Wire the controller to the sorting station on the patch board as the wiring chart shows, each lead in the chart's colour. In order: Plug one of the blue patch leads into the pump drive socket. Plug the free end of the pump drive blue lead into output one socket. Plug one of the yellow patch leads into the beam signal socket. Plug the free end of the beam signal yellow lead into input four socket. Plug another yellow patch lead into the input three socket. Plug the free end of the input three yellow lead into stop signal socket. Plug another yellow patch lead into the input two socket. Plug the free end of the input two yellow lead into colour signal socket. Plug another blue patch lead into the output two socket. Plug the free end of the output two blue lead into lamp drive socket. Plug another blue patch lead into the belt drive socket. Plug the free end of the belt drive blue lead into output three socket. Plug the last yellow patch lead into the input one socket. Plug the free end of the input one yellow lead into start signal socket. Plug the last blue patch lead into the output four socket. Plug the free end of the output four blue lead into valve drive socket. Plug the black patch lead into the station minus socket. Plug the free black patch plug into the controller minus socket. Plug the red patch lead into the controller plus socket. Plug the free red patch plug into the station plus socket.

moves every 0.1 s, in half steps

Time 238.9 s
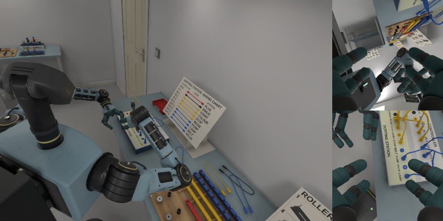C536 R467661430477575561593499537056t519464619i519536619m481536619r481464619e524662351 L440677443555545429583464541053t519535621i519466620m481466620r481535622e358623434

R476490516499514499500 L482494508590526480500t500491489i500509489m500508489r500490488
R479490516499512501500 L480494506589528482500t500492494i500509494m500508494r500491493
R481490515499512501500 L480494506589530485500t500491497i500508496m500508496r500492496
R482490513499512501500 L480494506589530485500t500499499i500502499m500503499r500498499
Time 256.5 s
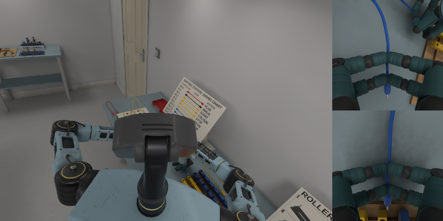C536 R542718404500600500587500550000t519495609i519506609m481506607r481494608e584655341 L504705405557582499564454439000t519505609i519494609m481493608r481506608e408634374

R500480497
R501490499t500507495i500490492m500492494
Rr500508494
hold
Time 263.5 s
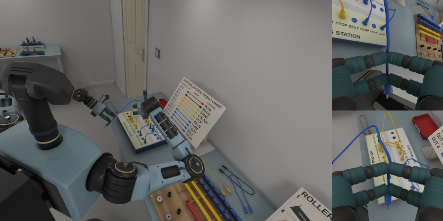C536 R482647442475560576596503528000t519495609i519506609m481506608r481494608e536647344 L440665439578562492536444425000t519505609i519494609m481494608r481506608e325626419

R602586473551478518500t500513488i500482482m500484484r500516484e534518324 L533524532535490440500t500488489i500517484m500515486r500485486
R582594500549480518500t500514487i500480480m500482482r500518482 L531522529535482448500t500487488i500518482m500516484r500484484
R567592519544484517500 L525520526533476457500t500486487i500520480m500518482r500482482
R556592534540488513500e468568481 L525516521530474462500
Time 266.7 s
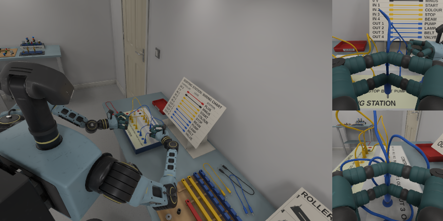C536 R498692461450507586587500550000t519495609i519506609m481507608r481494609e513679338 L458675456586507550550500413000t519505609i519494609m481493608r481507609e344633429

R501526496t500514488i500481481m500482483r500518482
R501528496t500514487i500480480m500482482r500518481
R501526496
hold
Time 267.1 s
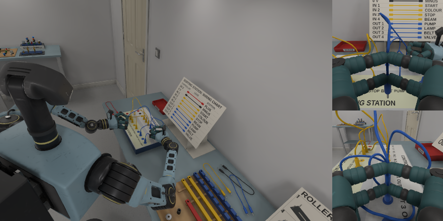C536 R498694461450506586587500550000t519495609i519506609m481507608r481493609e511680339 L458674455586507550550500413000t519505609i519494609m481493608r481507609e344633429

hold
hold
R503514497
R501508499
R501502499
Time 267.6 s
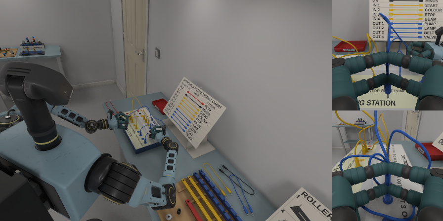C536 R498694461450507586587500550000t519495609i519506609m481507608r481493609e512680339 L458675455586507550550500413000t519505609i519494609m481493608r481507609e344634429

R501496499
hold
R501498496
Rt500509491i500486486m500487487r500513486
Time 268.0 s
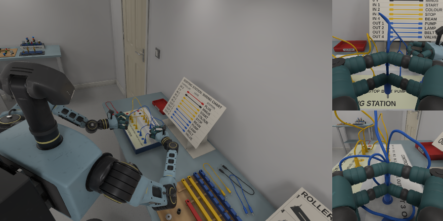C536 R498694461450507586587500550000t519495609i519506609m481507608r481493609e512680338 L458675456586507550550500413000t519505609i519494609m481493608r481507609e344633429

Rt500499497i500498495m500498496r500502495
Rt500491499i500508499m500507500r500493499
R500500497t500490500i500509500m500509501r500491500
Ri500509502m500509502r500491502
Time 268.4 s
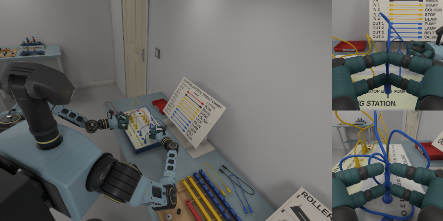C536 R498694461450507587587500550006t519488608i519510608m481511608r481489608e512680338 L458675456586507550550500413000t519505609i519494609m481493608r481507609e344633429

Ri500505501m500505501r500495501
Rt500500501i500502501m500501501r500499501
R500498497t500494500i500506500m500506500r500494500
R503496491t500485505i500515505m500515505r500485505
R505496486t500475516i500527520m500527520r500473520
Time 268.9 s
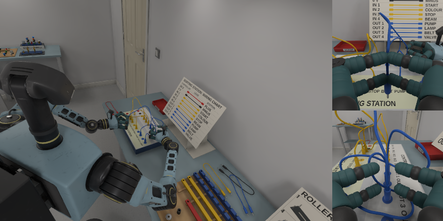C536 R498694460450507586587500550024t519479610i519519610m481519610r481481610e512680338 L458675456586507550550500413000t519505609i519494609m481493608r481507609e344633429

R509496479t500471521i500526521m500526521r500474521
R513494474i500519515m500519515r500479516e515498478 L497500497
R516492471i500514507m500513507r500481508e518496475 L483502492
R516488468r500485503 L461504483
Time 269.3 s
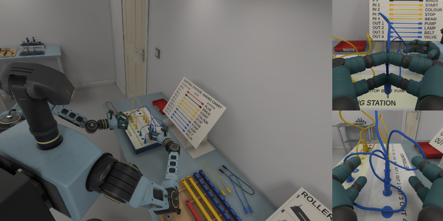C536 R501693457450507587587500550078t519451631i519545630m481545630r481453631e515680334 L458675455587507550550500413000t519505609i519494609m481493608r481507609e343634429

R519486463t500499500i500505501m500505501r500488501 L430508472
R520482458m500502500r500493500 L404512462t500492494i500512491m500510492r500490492
R523480453r500497500 L384516454t500491493i500514489m500512491r500488490
R527474448r500501500 L386520455t500489491i500515486m500513488r500486488
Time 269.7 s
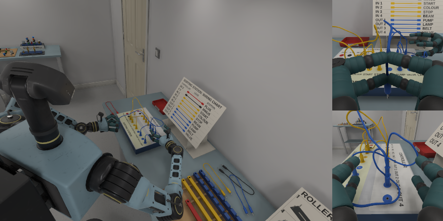C536 R504691450451507587587500550084t519450631i519550631m481550631r481442632e518679327 L443677450586507550550500413000t519505609i519494609m481493608r481507609e329634421

R531470441r500503500 L447524480t500488489i500517484m500515486r500485485
R538464434r500504500 L523530511t500487488i500518482m500517484r500483484
R543454425r500504499 L590528536t500486487i500520480m500518482r500482482
R549446422r500504499 L620522547t500487488i500518482m500517484r500483483
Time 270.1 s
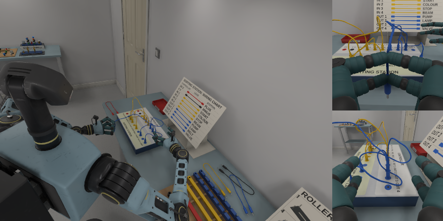C536 R511684438451508587587500549084t519450631i519550631m481550631r481446632e523675316 L441682450587507550550500413000t519505609i519494609m481494608r481507609e330636421

R535452440e525468444 L629516550t500486487i500520480m500518482r500482481
R519462460e517476467 L622512549
R509470476r500501500e512482481 L605510544
R509468479 L586506540
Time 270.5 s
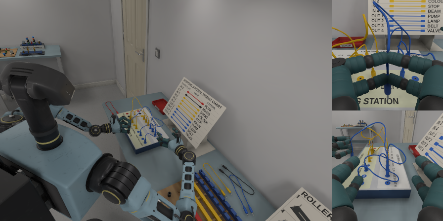C536 R516677430451508587587500550084t519450631i519550631m481550631r481449631e527670307 L463685459587506549549500413000t519505609i519494609m481494608r481507608e350640430

R511464477 L570504533
R512464476 L559504528
R511470480 L546504524
R505478486 L535502519
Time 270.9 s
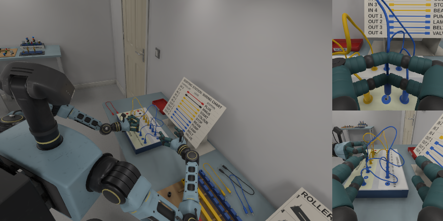C536 R518671426451507587587500550084t519450631i519550631m481550631r481449631e529667304 L475686464587507549550500413000t519505609i519494609m481494608r481507608e362643431

R501486493 L520502514
hold
Lt500488490i500517485m500515486r500485486
Lt500491492i500513489m500511490r500488490
Lt500493494i500510492m500508493r500491493
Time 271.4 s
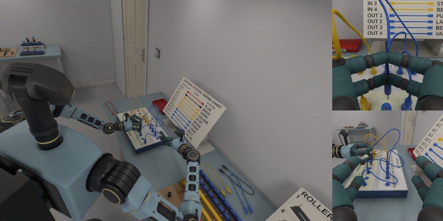C536 R519670425450507586587500550084t519450631i519550631m481550631r481449631e529666303 L478686466586507550550500413000t519505609i519494609m481494608r481507609e364643431

hold
hold
hold
R496498499 L496498499
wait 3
L487508496
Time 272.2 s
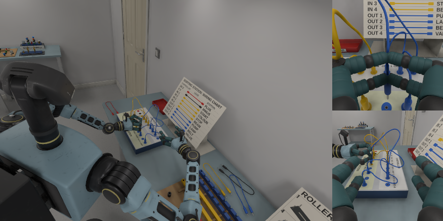C536 R518670425450507586587500550084t519450631i519550631m481550631r481449631e529666303 L477686466586507550550500413000t519505609i519494609m481494608r481507609e364643431

L480516495
L483520495
L493518499
L501516501
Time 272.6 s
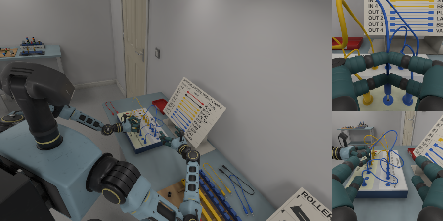C536 R518670425450507586587500550084t519450631i519550631m481550631r481449631e529666303 L475689466586507550550500413000t519505609i519494609m481494608r481507609e363645431

L503512503
L500508500
L494506497
L487506490
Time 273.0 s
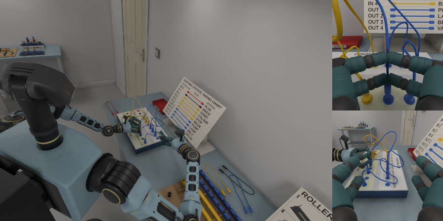C536 R519670425450507586587500550084t519450631i519550631m481550631r481449631e529666303 L476691466586507550550500413000t519505609i519494609m481494608r481507609e364646431

L483506489
L483510489t500492494i500512491m500510493r500490492
L487514493t500490492i500513489m500512490r500488490
L491520495t500489491i500515487m500514488r500486487
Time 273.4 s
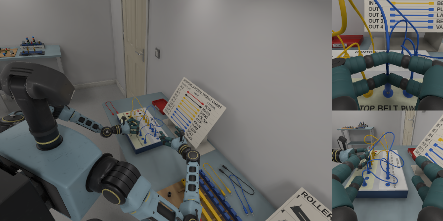C536 R518670425450507586587500550084t519450631i519550631m481550631r481449631e529666303 L473692465586507550550501413000t519505609i519494609m481493608r481507609e362646430

L496522496t500488490i500517485m500515486r500484485
L496524496t500487488i500518482m500517484r500483483
L496526499t500486487i500520480m500518482r500481480
L496522499
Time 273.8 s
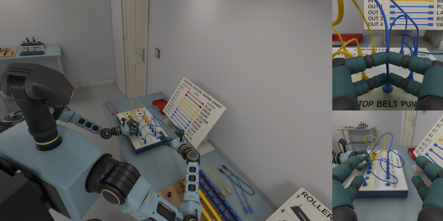C536 R518670425450507586587500550084t519450631i519550631m481550631r481449631e529666303 L473694464586506550550501413000t519505609i519494609m481493608r481507609e363648430

hold
hold
hold
L496512499
L496506499
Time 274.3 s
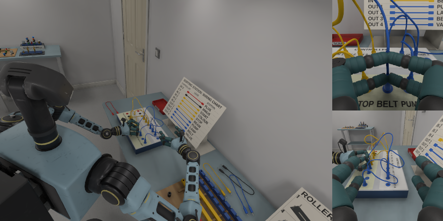C536 R518670425450507586587500550084t519450631i519550631m481550631r481449631e529666303 L473694464586506550550501413000t519505609i519494609m481493608r481507609e363648430

L496500499
L496496499
hold
hold
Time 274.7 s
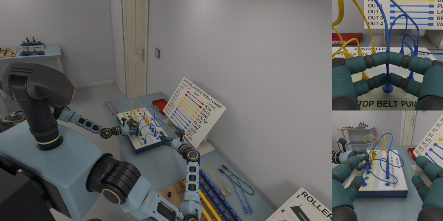C536 R519670426450507586587500550084t519450631i519550631m481550631r481449631e529666303 L473694465586507550550500413000t519505609i519494609m481493608r481507609e362647430

Lt500491491i500514486m500513487r500486486
Lt500502497i500502496m500502496r500498495
Lt500509499i500492499m500493500r500507499
Lt500510500i500490500m500491501r500508500
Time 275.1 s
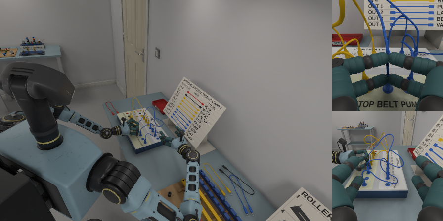C536 R519670425450507586587500550084t519450631i519550631m481550631r481449631e529666303 L473694465586507550550500413000t519508608i519494607m481493607r481508608e362647430

Lm500491502r500509501
Lt500503501i500495501m500495501r500504501
hold
Lt500506500i500494500m500494500r500506500
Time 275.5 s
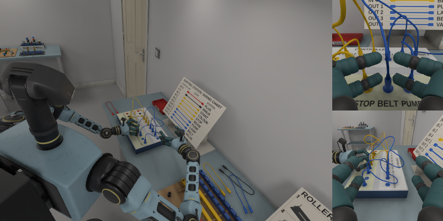C536 R518670425450507586587500550084t519450631i519550631m481550631r481449631e529666303 L473694465586507550550500413014t519515609i519485609m481485609r481515609e362647430

L491498495t500515505i500485505m500485505r500515505
Rt500506500i500494500m500494500r500505500 L486498492t500525516i500473520m500473520r500527520
R494498497t500512490i500488489m500488489r500511491 L478496488t500523520i500474521m500474521r500526521
R490496499501498501500t500513488i500488488m500488488r500511489 L474494487t500515515
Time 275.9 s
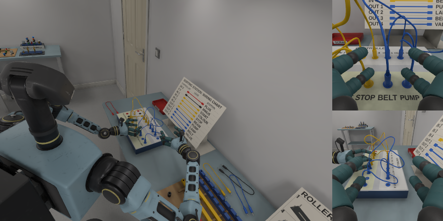C536 R518670425450507586587500550068t519459627i519543628m481542628r481456628e529666303 L470694463586507550550500413064t519540626i519460627m481470626r481531626e360647430

R487492499501494501500t500506491i500493491m500493491r500507493 L473492485i500491507m500481509r500518509
R484490499500492503500t500502497i500497497m500498497r500504496 L471490484t500504503m500479505r500520505
R479488499499490501500t500504499i500492499m500493499r500509499 L465488481m500479502r500520502
R476486499497488503500t500501499i500498498m500499498r500503496 L461484477m500490500r500511500
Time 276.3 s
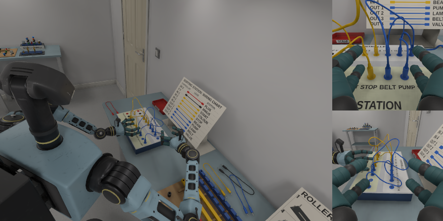C536 R515668425446506584584502554055t519464620i519535621m481536621r481464622e529666304 L465692460586507550550500413075t519546631i519454631m481450633r481550632e355646429

R472484498497484503500t500503499i500494499m500494499r500506500 L454478473m500501499r500500499
R467482497496480504500t500506498i500490497m500490497r500510498 L448474470m500505499r500495499
R463480498496476504500t500499499i500502499m500502499r500498498 L441470466
R462478500493474502500t500497500m500504499 L434464462r500497499
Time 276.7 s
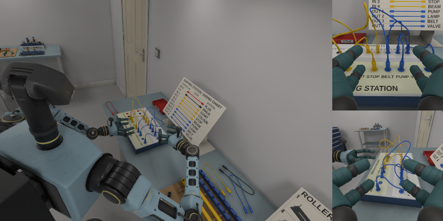C536 R509665425436507576577505564048t519467619i519531619m481531619r481469620e531665307 L456687455586507550550500413076t519546631i519454631m481453632r481547631e345643428

R459474500490472499500 L425452457e420462474
R456472500489470495500 L422438454499500499500
R455472498486470492500 L447428466493494499500
R453472497483472486500 L481418485484484496500
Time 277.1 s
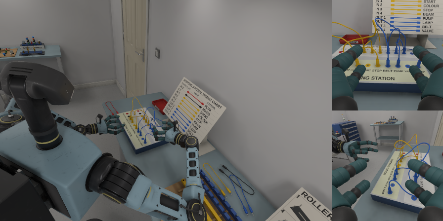C536 R501661425424514563564508576056t519463619i519536619m481536619r481464619e534662314 L444677448585509552552498415076t519546631i519454631m481454631r481546631e331636422

R456472497478476482500 L513402501469466495500
R458474498478480479500 L528394505453452494500
R458472498478484477500 L530394498442440497500e581440549
R456472497478488474500e512478531 L526404486436436498500t500496497i500504495m500504496r500495495e606432551
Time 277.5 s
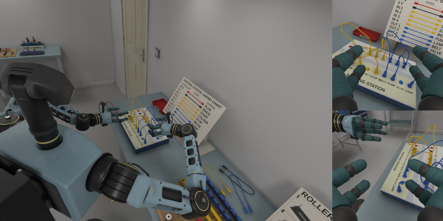C536 R493657425420532550556511582056t519463619i519536619m481536619r481464619e537657321 L448659450568523570574474437075t519546631i519455631m481454631r481546631e337628426

R456472497478496471500e517460538 L516428463432432499500t500488487i500514484m500513485r500485484
R456472497479500469500e515458539 L505456439432432499500t500483482i500516482m500515483r500483482
R457472496479506469500e514454538 L494488425432430499500t500486484i500514485m500514484r500487485
R457474496482510469500 L486512424433430498500t500491489i500509489m500510488r500491489
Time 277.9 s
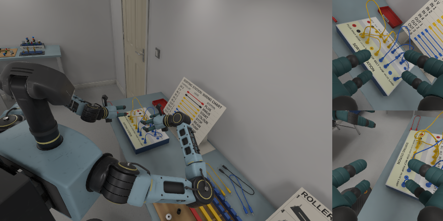C536 R486652424428553545559512580056t519463619i519536619m481536619r481464619e540650328 L448653440538554575589457487041t519528614i519471614m481470615r481529614e357620433

R456474497484514471500 L484528427433430498500t500492494i500508494m500509493r500492494e601484504
R455474498486516474500 L482534431433430498500t500492497i500508496m500508496r500492496e578458496
R456474497488520475500 L481534433432430496500t500499499i500502499m500502499r500498499e556440490
R459474497491520478500 L480536431432428496500t500493496i500510494m500511494r500489494e534444491
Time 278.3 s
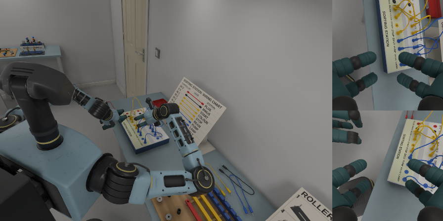C536 R479649424443568546568508573056t519463619i519536619m481536619r481463619e540644335 L445660428511581558582460541028t519522609i519478610m481477610r481522609e372615433

R460476495494520480500 L478538430432428496500t500497498i500505497m500505497r500495498e521478495
R463480495494518483500 L477540429432428496500t500491495i500512493m500512493r500489493e507510501
R466484498497514486500 L477544426431430495500t500499500i500502500m500502500r500498500
R470484499497512489500 L474546423432432496500t500502502i500497503m500498503r500503503
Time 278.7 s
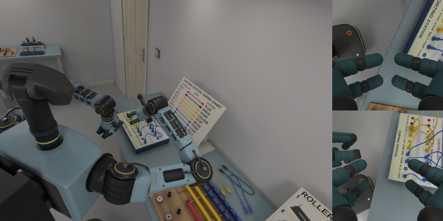C536 R473646424455574550576503565056t519463619i519536619m481536619r481463619e539640342 L441667414496598522554484582014t519516607i519486605m481486605r481514605e374614433

R474488498498510493500 L474548423438438496500m500495504
R479488496500508494500 L475546424445444497500t500502502
R484492496501506496500 L480538437459458497500
R487492496500504497500 L484528452472472498500
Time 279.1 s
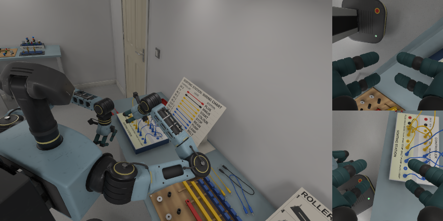C536 R470644424460576551579500561056t519463619i519536619m481536619r481463619e538638346 L437675401496599490526511596022t519519609i519481609m481481609r481518609e369624434

L491516472484486499500
hold
L498502496
hold
hold
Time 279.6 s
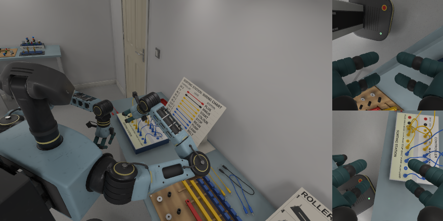C536 R470643424461576551580500560056t519463619i519536619m481536619r481463619e538638347 L436677399496599485523515596022t519519609i519481609m481481609r481519609e367626434

hold
hold
B502498495
B506496485
B510493474
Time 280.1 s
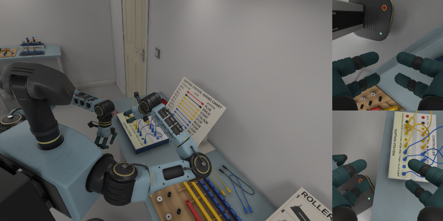C536 R473643423463576553581500558056t519463619i519536619m481536619r481463619e539638345 L439676399496599485525515595022t519519609i519481609m481481609r481519609e370626435

B514490464
B518486454
B522483445
B525481437
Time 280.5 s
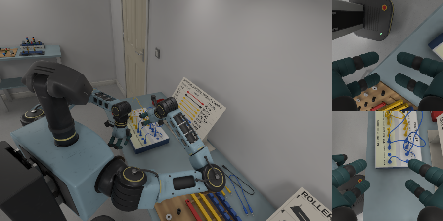C536 R492643420469576557588500548056t519463619i519536619m481536619r481463619e549638334 L455677400494599486537516592022t519519609i519481609m481481609r481519609e392626445

B527479431
B529478426
B530476422
B531475419
